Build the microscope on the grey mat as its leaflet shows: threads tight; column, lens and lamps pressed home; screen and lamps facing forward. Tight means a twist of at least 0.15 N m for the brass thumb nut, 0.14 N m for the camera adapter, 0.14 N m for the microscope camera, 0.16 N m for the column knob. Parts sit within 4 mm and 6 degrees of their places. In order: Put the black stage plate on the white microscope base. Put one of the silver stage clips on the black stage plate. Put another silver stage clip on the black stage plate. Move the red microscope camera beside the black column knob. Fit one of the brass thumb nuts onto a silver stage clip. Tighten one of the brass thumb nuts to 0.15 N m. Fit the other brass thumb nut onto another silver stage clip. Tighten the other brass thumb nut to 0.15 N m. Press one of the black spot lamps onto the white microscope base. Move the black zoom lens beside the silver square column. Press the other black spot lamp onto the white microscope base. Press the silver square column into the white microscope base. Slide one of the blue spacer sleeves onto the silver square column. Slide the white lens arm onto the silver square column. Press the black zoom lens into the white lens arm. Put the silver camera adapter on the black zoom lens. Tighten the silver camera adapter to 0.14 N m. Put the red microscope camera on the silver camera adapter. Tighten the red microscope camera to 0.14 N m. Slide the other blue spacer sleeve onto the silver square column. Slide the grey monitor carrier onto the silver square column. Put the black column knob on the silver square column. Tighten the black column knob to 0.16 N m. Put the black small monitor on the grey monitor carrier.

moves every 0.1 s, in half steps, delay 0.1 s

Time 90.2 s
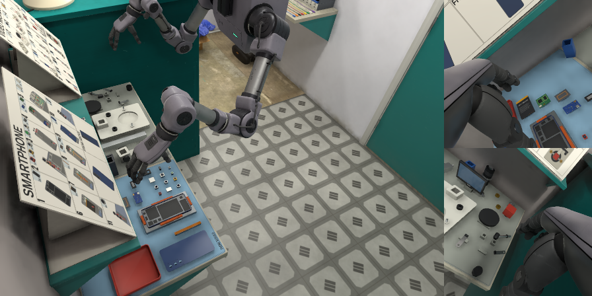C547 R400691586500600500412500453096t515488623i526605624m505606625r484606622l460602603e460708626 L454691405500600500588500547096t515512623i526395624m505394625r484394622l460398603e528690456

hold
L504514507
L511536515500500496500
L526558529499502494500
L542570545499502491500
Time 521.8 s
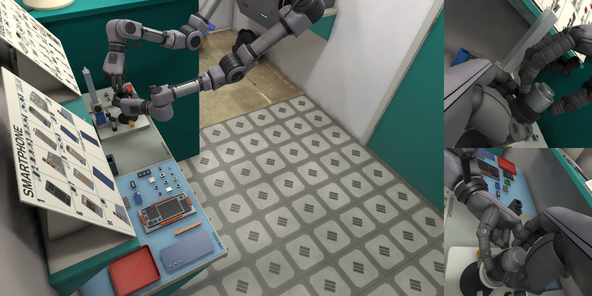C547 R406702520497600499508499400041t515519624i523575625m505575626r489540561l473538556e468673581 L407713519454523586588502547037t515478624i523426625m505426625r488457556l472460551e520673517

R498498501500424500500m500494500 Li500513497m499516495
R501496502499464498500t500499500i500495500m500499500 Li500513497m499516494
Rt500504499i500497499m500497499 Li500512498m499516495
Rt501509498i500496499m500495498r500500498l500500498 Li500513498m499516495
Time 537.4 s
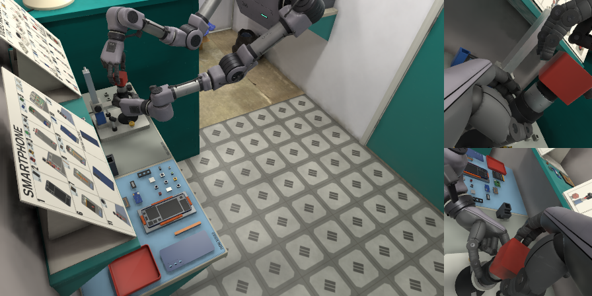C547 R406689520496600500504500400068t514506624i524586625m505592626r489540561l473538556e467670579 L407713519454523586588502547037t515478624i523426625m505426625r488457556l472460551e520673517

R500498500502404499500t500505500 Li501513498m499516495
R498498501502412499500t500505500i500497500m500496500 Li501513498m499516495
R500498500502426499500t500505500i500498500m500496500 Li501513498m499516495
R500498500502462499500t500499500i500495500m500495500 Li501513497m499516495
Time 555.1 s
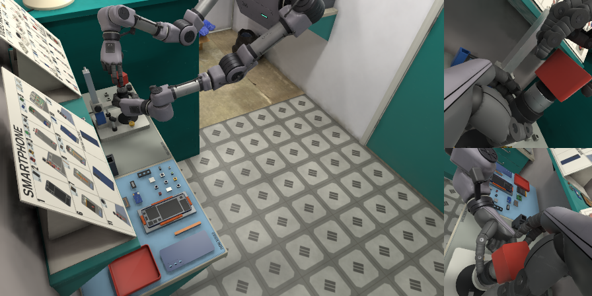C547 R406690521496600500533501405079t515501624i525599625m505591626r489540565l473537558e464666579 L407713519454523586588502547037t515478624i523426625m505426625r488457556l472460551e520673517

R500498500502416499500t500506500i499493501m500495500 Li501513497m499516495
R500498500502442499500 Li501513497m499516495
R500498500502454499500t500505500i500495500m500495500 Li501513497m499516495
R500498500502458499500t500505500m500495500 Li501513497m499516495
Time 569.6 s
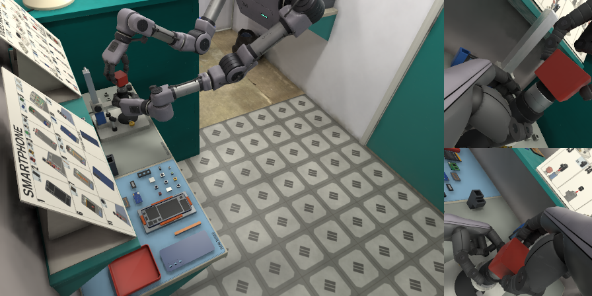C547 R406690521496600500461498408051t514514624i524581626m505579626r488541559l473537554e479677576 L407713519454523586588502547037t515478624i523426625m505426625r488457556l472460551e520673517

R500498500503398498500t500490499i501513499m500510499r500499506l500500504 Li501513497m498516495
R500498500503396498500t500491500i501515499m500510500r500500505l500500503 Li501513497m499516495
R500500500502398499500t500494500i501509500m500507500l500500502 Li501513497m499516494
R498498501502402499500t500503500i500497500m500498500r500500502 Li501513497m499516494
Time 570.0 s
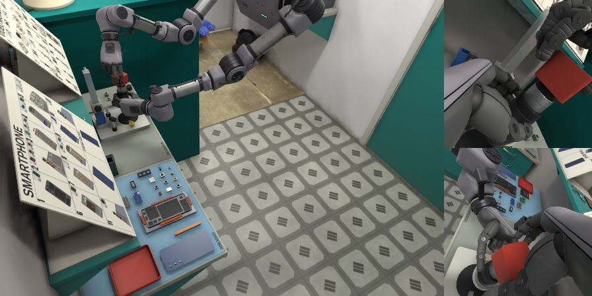C547 R407690521496600500536501407077t515502624i525597625m505591626r489540565l473537559e463665578 L407713519454523586588502547037t515478624i523426625m505426625r488457556l472460551e520673517

R500498500502420499500 Li501513498m499516495
R500498500502446499500 Li501513498m498516495
R500500500502456499500t500506500i500495500m500495500 Li501513497m498516495
R499498498500458500500i499493500m500495500 Li501513497m498516495
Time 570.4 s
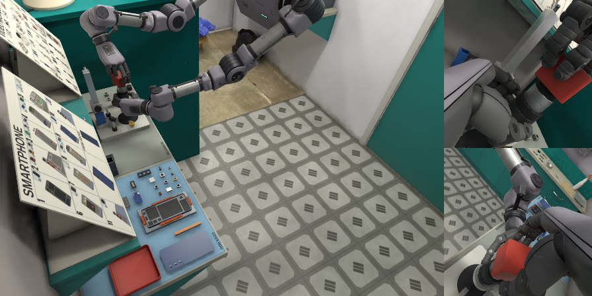C547 R406690521497600500576502435065t515508624i524590625m505586625r489540566l473537559e456648573 L407713519454523586588502547037t515478624i523426625m505426625r488457556l472460551e520673517

R500498500500462500500t500505500m500495500 Li501513497m498516495
Rt500504500i499494500m500495500 Li501513498m498516495
Rt500504500i499495500m500495500 Li501513498m498516495
Rt500504500i499495500m500495500 Li501513498m498516495
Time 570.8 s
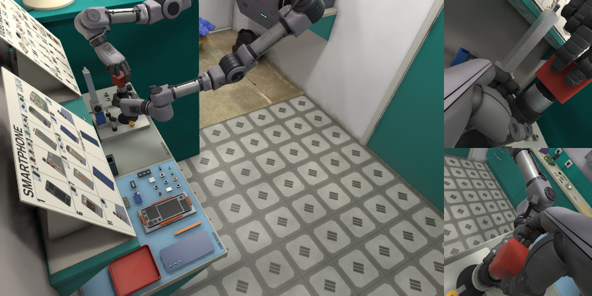C547 R406690521497600499586502449052t515514624i524582625m505580626r489540566l473537559e453637571 L407713519454523586588502547037t515478624i523426625m505426625r488457556l472460551e520673517

Rt500504500i500495500m500495500 Li501513497m499516495
Rt500504500i500495500m500495500 Li501513497m498516495
Rt500504500i500495500m500499499 Li501513497m498516495
R500500500500504500500t500499500i500501500m500499499 Li501513497m499516495
R500500500500522500500t501512498i500495499m500493498r500500499l500500499 Li501513497m499516495
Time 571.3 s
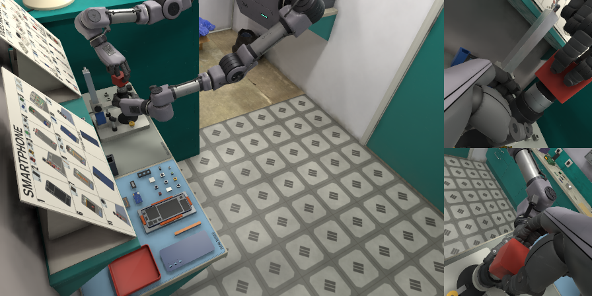C547 R406690521497600499585502448046t515516624i523577625m505577625r489540566l473537559e453638571 L407713519454523586588502547037t515478624i523426625m505426625r488457556l472460551e520673517

R500500500500540500500t502524495i499490498m500487497r500500497l500500498 Li501513497m499516494
R501502502498548501500t503532491i499485497m500484495l500500497 Li501513497m498516494
R500500500497550499500t503530492r500500497 Li501513498m499516495
R500500500497566499500t503531491i499485497m500483495r500500497l500500498 Li501513498m498516495
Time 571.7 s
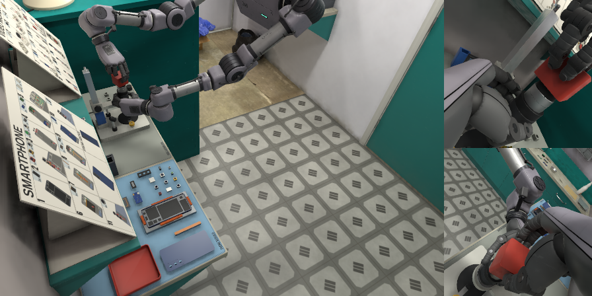C547 R406690521496600499567502425043t514519624i523576625m505576625r489540563l473537557e458656576 L407713519454523586588502547037t515478624i523426625m505426625r488457556l472460551e520673517

R500502500497588499500l500500498 Li501513498m498516495
R502502499497602499500r500500497l500500498 Li501513497m498516495
R502500499497606499500t504530492r500501497l500500498 Li501513497m498516495
R500502500496606500500 Li501513497m498516495
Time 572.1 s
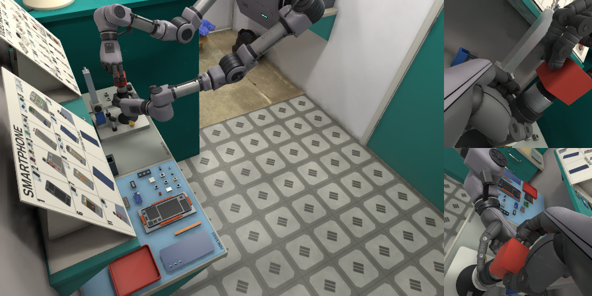C547 R406690521497600500505500400042t514519624i523576625m505576625r489540560l473537554e471674579 L407713519454523586588502547037t515478624i523426625m505426625r488457556l472460551e520673517

R500502500496604500500m500482495r500501498l500501498 Li501513497m498516495
R500502500497604499500 Li501513497m498516495
R500502500498602501500t503527493i499486498m500484496r500501498 Li501513497m498516494
R502500499501568502500t501513498i500494499m500493498r500500499 Li501513498m498516495
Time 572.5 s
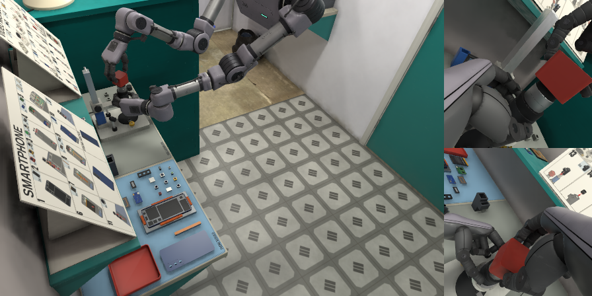C547 R406690521498600498432497426042t515519624i523576625m505576625r488541557l473538552e487679572 L407713519454523586588502547037t515478624i523426625m505426625r488457556l472460551e520673517

R502502499501528502500t499500500i500500499m500500499r500500501l500499501 Li501513498m498516495
R500502500501500502500t500499500i500500499m500500499 Li501513498m498516495
R500500500503486501500t500499500i500501500m500501500 Li501513497m498516495
R500500500503456501500t500499500 Li501513497m498516495
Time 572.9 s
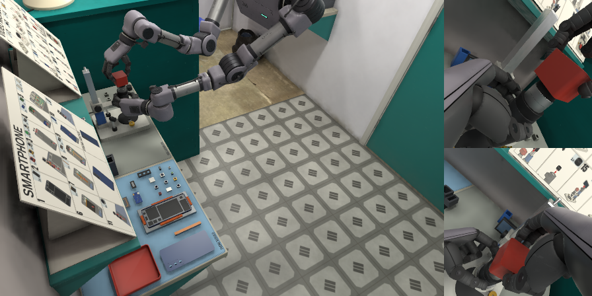C547 R406690521496600499420497440046t515517624i523578624m505578625r488541558l473537553e489678570 L407713519454523586588502547037t515478624i523426625m505426625r488457556l472460551e520673517

R500502500503422501500t500498500i500501500m500501500 Li501513497m498516495
R500500500504402500500t500494500i500505500m500505500r500499501l500500501 Li501513497m499516495
R500498500504398500500t500491500i501509501m500508500r500499504l500500504 Li501513497m499516494
R500500500502396499500t500490500i501513500m500510500r500499506l500500504 Li501513497m499516494
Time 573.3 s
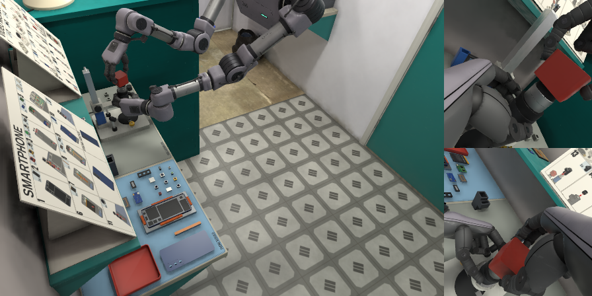C547 R406690520496600500466499406053t515513624i524582625m505581625r488541559l473537554e476676577 L407713519454523586588502547037t515478624i523426625m505426625r488457556l472460551e520673517

R501500502502396499500t500489500i501515500m500511500r500500506l500500504 Li501513498m498516495
R498498501502396499500i501509500r500500504l500500503 Li501513498m498516495
R498498501503396498500t500502500i500499500m500499500 Li501513498m498516495
R498498501502416499500t500506500m500495500r500500501 Li501513497m498516495
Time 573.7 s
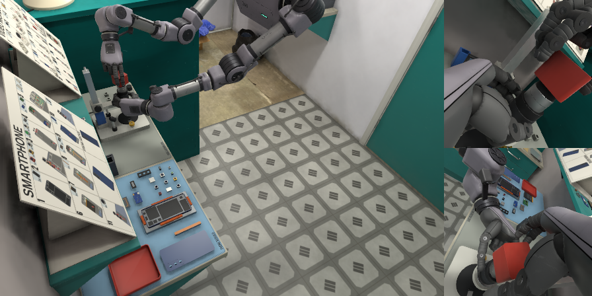C547 R406690521496600500542502409078t515502624i525598625m505593625r489540565l473537559e460661577 L407713519454523586588502547037t515478624i523426625m505426625r488457556l472460551e520673517

R500498500500442500500t500505500i500495500 Li501513497m498516495
R500498500502456499500t500505500i499495500m500495500 Li501513497m498516495
R499498498502460499500t500504500i499494500m500495500 Li501513497m498516495
R499498498502462499500t500504500m500495500 Li501513497m499516495
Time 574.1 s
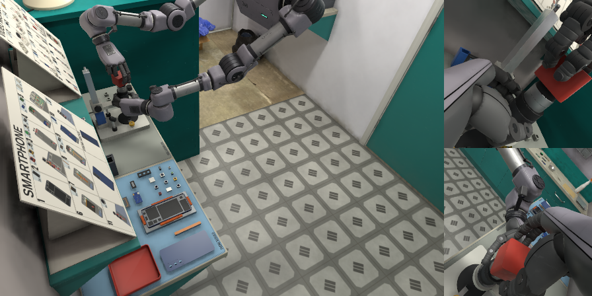C547 R406690521497600499577502437065t515509624i524590625m505586625r489540566l473537559e455645572 L407713519454523586588502547037t515478624i523426625m505426625r488457556l472460551e520673517

R501500502501474502500t500504500i499495500m500495500 Li501513497m498516494
R501498502501492502500t500504500i499495500m500495500 Li501513497m499516494
Rt500504500i499495500m500495500 Li501512498m498516495
Rt500504500i500495500m500495500 Lt504471491i501513498m498516495
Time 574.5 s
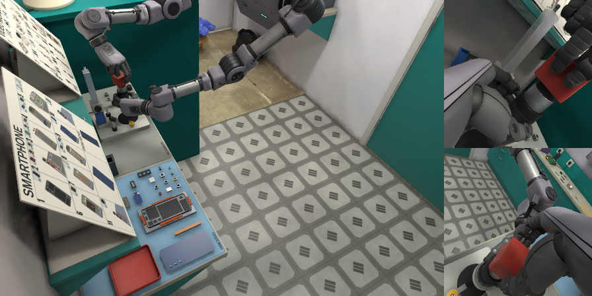C547 R406690521497600499586503449053t515513624i524584625m505580626r489540566l473537559e453637570 L407713519454523586588502547037t515478624i523426625m505426625r488457556l472460551e520673517

Rt500504500i500495500m500495500 Li501513498m498516495
Rt500504500i500495500m500495500 Li501513497m498516495
Rt500499500i500495500m500499500 Li501513497m498516495
R500500500500502500500i500499500 Li501513497m498516495
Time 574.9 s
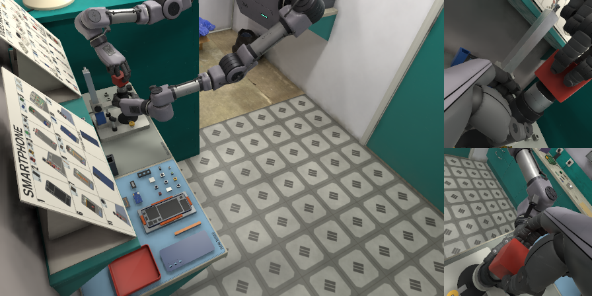C547 R406690521496600500586503449046t515516625i523578625m505576626r489540566l473537559e453637570 L407713519454523586588502547037t515478624i523426625m505426625r488457556l472460551e520673517

R500500500500504500500t501510499i500496500m500494499r500500499 Li501513498m498516495
R498500501500518500500t502522496i499490499m500489497r500500497l500500498 Li501513498m498516495
R498502501497538499500t503533491i499484497m500483494 Li501513497m498516495
R501502502497548499500t502531492r500500497l500500497 Li501513497m498516495
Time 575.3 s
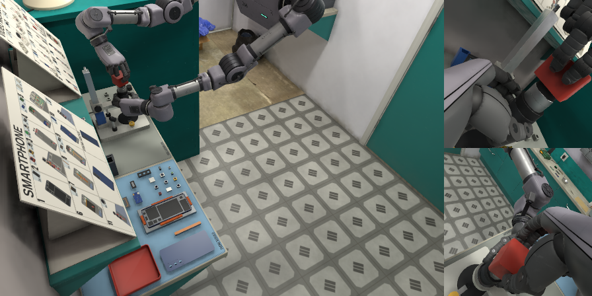C547 R406690521497600499577502436043t515518624i523577626m505575626r489540563l473537558e455647573 L407713519454523586588502547037t515478624i523426625m505426625r488457556l472460551e520673517

R501500502497552499500t502531491i499483496m500482494r500500497 Li501513497m498516495
R500502500497568499500t503531491l500500498 Li501513497m498516495
R500502500497588499500t504531491r500500497l500500498 Li501513498m498516495
R500500500497594499500 Li501513498m498516495
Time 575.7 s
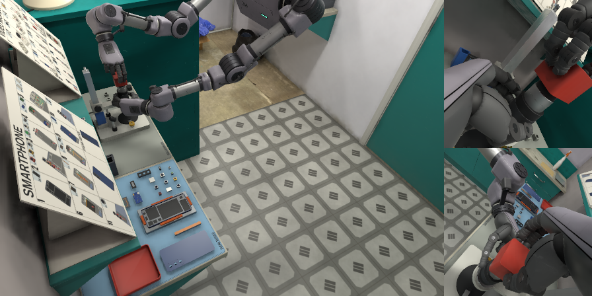C547 R406690521497600500535501407042t514518624i523576625m505575626r489540560l473537555e463666579 L407713519454523586588502547037t515478624i523426625m505426625r488457556l472460551e520673517

R499502498497598499500r500501497l500501498 Li501513498m498516495
R499502498497598499500 Li501513497m498516495
R500502500496598500500 Li501513497m498516495
R500500500497600502500t504531491r500501498l500501498 Li501513497m498516495
